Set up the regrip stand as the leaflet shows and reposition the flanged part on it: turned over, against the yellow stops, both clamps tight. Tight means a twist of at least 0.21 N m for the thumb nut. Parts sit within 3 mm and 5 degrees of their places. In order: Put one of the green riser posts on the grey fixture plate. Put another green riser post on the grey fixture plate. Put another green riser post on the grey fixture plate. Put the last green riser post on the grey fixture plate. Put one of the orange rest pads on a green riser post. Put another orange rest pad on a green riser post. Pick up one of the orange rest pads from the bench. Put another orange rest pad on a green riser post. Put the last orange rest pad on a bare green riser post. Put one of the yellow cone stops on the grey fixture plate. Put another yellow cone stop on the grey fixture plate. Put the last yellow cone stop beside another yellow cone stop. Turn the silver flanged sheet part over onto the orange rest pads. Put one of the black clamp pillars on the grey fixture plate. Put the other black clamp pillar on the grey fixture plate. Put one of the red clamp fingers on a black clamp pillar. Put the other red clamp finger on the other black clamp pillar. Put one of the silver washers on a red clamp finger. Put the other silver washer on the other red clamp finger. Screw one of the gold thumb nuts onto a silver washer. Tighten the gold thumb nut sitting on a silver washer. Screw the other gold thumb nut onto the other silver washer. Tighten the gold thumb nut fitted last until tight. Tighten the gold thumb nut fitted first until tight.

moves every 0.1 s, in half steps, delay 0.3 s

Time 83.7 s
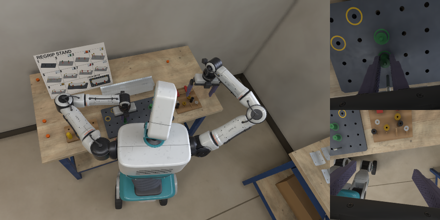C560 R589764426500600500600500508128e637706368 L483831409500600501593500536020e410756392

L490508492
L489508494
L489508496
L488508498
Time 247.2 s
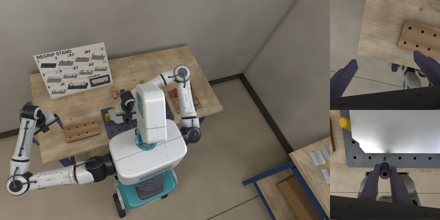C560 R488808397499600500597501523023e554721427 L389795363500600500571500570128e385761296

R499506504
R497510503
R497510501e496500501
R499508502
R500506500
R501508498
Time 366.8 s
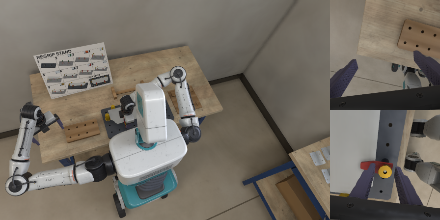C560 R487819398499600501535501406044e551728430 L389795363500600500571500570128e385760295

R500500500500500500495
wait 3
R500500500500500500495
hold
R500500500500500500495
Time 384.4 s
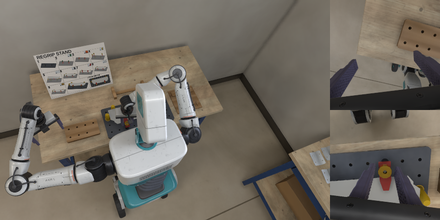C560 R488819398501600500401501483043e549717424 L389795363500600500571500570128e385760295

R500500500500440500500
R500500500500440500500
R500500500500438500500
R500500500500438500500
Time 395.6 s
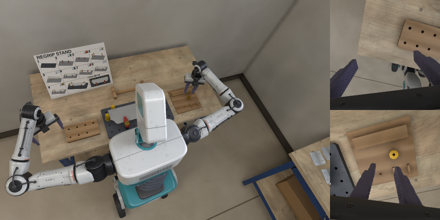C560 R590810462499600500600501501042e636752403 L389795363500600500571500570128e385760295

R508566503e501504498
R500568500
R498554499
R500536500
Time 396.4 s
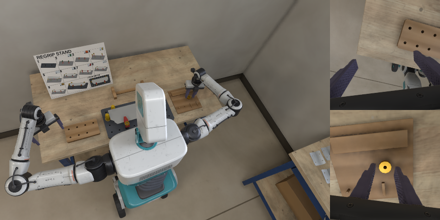C560 R595831466500600500599500512042e636754403 L389795363500600500571500570128e385759295

R499508502
R499514502
R501516503
R501514503
R500510500
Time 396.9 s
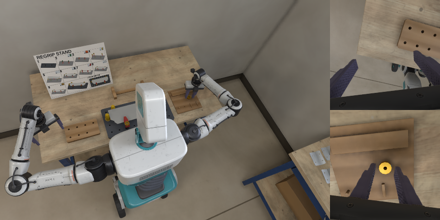C560 R595833466500600500599500512042e636754404 L389795363500600500571500570128e385759295

R500508500
hold
hold
hold
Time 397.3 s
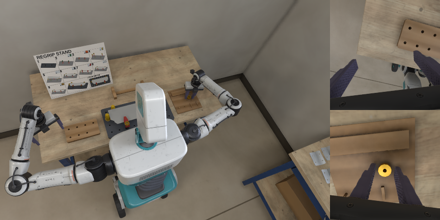C560 R595835466500600500599500512042e635754404 L389795363500600500571500570128e385759295

R499498502
R496498505
hold
hold
hold
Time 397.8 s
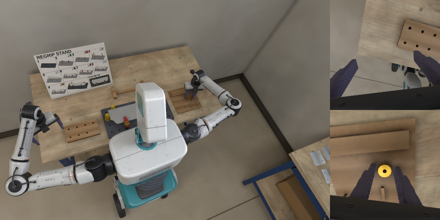C560 R595835466500600500599500512042e635754404 L389795363500600500571500570128e385759295

R500500500500500500494
hold
R500500500500500500494
hold
R500500500500500500494
R500500500500500500494
hold
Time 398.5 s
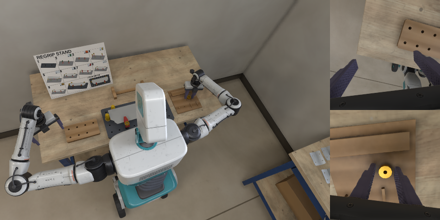C560 R595835467500600500599500512042e635754405 L389795363500600500571500570128e385759295

R500500500500500500494
R500500500500500500494
hold
R500500500500500500494
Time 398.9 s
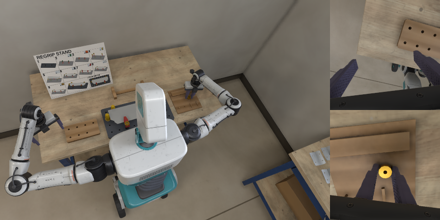C560 R595835467500600500599500512030e635754405 L389795363500600500571500570128e385759295

hold
hold
hold
R500494500500500500494
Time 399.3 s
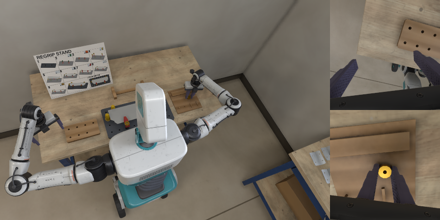C560 R595835467500600500599500512027e635754405 L389795363500600500571500570128e385759295

R500486500
R500472500
R502456501
R502438501
R502424501
R497422495
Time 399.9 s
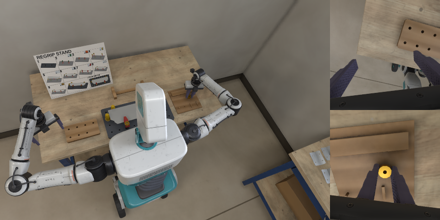C560 R595832467499600500599501512027e635754404 L389795363500600500571500570128e385759295

R490430486500498500500
R476448477500492500500
R464466469498484499500
R449484457498478499500
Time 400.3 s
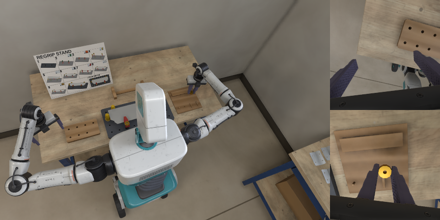C560 R595817466499600500599501512027e636753403 L389795363500600500571500570128e385759295

R439494448500476500500
R434498444500476500500
R434500444497476501500
R434500446497476501500
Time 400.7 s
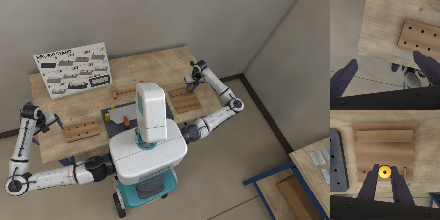C560 R587809460500600500597500523027e636752403 L389795363500600500571500570128e385759295

R434500446499476502500e486486516
R436500447499476502500
R434498444499476502500
R433500442498476499500
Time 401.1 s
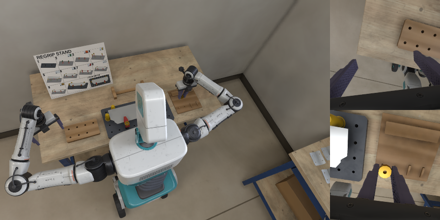C560 R573809448500600500592500540027e634751406 L389795363500600500571500570128e385759295

R433500443498478499500
R433500443497478501500e460478537
R434498444499476502500
R434496444499476502500
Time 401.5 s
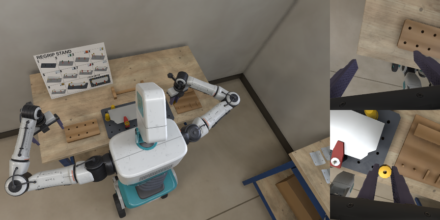C560 R558808436500600500583500556027e629748412 L389795363500600500571500570128e385759295

R436500445499476502500
R445506452499480502500
R456512462497484501500e453486526
R475518479
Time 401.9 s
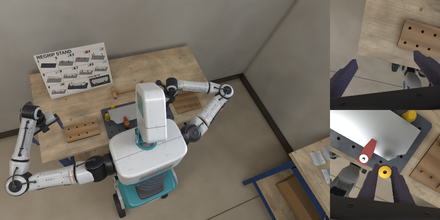C560 R544808423500600500572500570027e619743421 L389795363500600500571500570128e385759295

R491524495500498500500
R499522502
R501516503
R500510500
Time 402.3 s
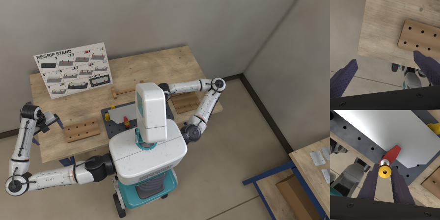C560 R535810416500600500563500578027e608740427 L389795363500600500571500570128e385759295

R499506502
hold
hold
R500500500
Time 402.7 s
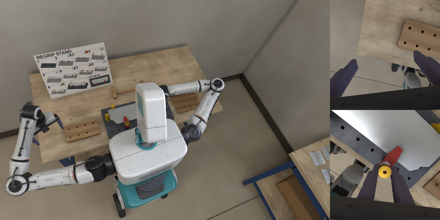C560 R534815416500600500563500578027e608742427 L389795363500600500571500570128e385759295

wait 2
R500502500
R502504501
R502504501
R500504500
R499504502
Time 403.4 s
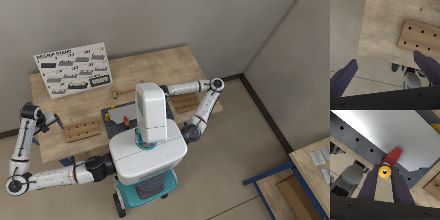C560 R534815416500600500563500578027e608742428 L389795363500600500571500570128e385759295

R499504502
R500504500
R500504500
R500506500
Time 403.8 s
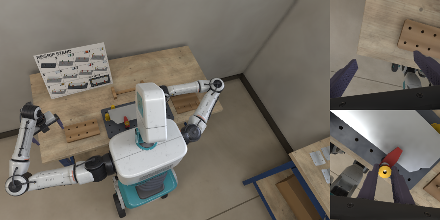C560 R534816416500600500563500578027e608743428 L389795363500600500571500570128e385759295

hold
R500504500
R500504500
hold
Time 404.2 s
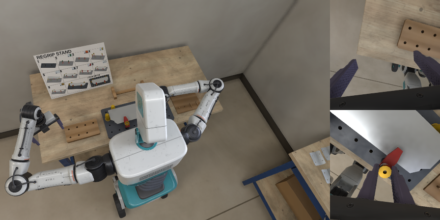C560 R534817416500600500563500578027e608743428 L389795363500600500571500570128e385759295

hold
R502502501500510500500
R502502501500528500500
R502502501500552500500
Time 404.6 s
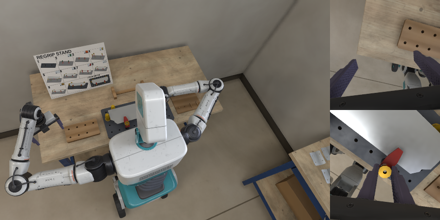C560 R534818416500600500563500578027e608743428 L389795363500600500571500570128e385759295

R502502501500574500500
R502502501500588500500
R502502501499594502500
R502504501499594502500
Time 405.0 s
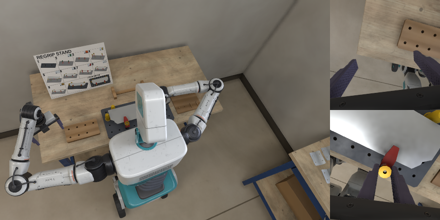C560 R534818416500600500582500557027e608744428 L389795363500600500571500570128e385759295

R502502501500592500500
R502502501500594500500
R502502501500594500500
R500502500500592500500
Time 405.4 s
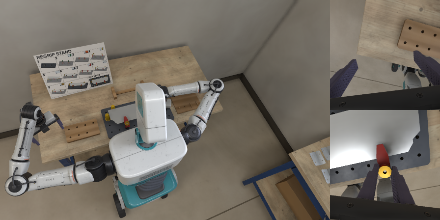C560 R534818416499600500600501492027e608744428 L389795363500600500571500570128e385759295

R500502500500592500500
R500504500500592500500
R500502500500592500500
R500502500500592500500
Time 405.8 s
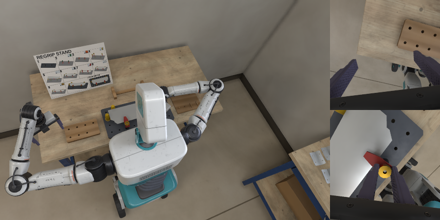C560 R534818416499600500571501429027e608745428 L389795363500600500571500570128e385759295

R500502500500592500500
R500502500500592500500
R500502500499592502500
R499502502499592502500
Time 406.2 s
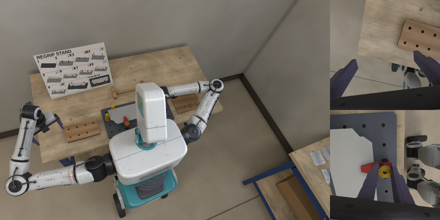C560 R534818416500600501509501400027e608745428 L389795363500600500571500570128e385759295

R499502502500594500500
R499502502500594500500
R499502502500592500500
R499502502500592500500
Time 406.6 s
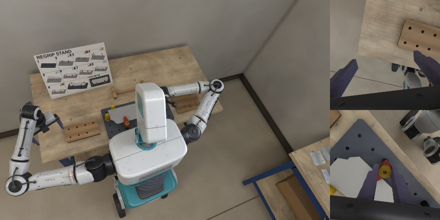C560 R534818416500600501443500418027e609745428 L389795363500600500571500570128e385759295

R499502502500592500500
R499502502500582500500
R501502503500564500500
R501502503500540500500
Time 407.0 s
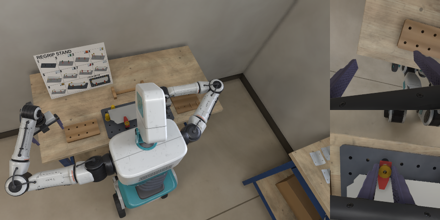C560 R534818416500600500403500474027e608746428 L389795363500600500571500570128e385759295

R501502503500518500500
hold
hold
R500500500500500500500
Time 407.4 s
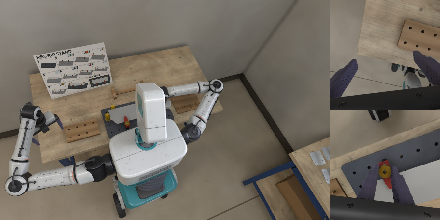C560 R534818416500600500401500515027e608746428 L389795363500600500571500570128e385759295

hold
hold
hold
R500500500500500500514
R500500500500500500511
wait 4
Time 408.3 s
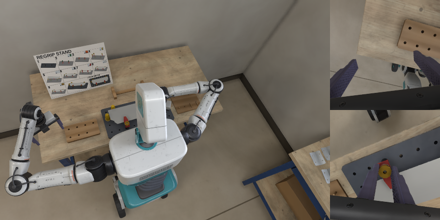C560 R534818416500600500401500516027e608746428 L389795363500600500571500570128e385759295

R500500500500498500500
R499502502500484500500
R501502503500464500500
R501502503500436500500
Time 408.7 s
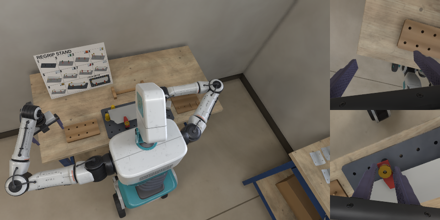C560 R534818416500600500401500516038e608746428 L389795363500600500571500570128e385759295

R500500500500412500500
R500500500500402500500e500500500
R500502500500400500500
R500500500500398500500
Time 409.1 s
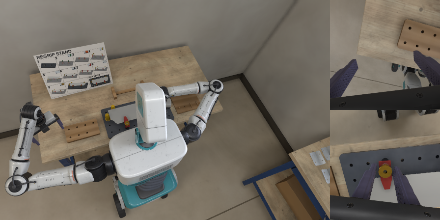C560 R534819417500600500402500480038e608747428 L389795363500600500571500570128e385759295

R500500500500398500500
R500500500500398500500e504500499
R500500500500398500500
R500500500500398500500
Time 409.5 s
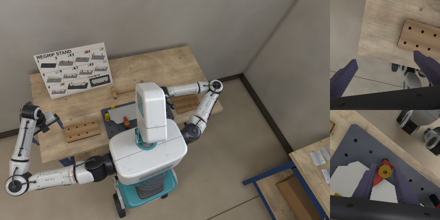C560 R534819416500600500443500418038e608748428 L389795363500600500571500570128e385759295

R500500500500400500500
R500500500500400500500e504498499
R500500500500398500500
R500500500500398500500
